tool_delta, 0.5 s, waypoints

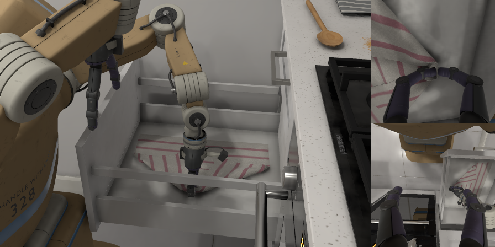R -154 411 707, -3 100 1, 15 0 99, 126, tips 0 -74 146, 0 74 147. L 18 793 876, -2 100 -9, -15 -9 -99, 0, tips 0 16 130, 0 0 130. Camera 1245, 0 55 84, 100 0 0

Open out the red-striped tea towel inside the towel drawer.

R500500500 L500500499500500500534t500511502i500474501
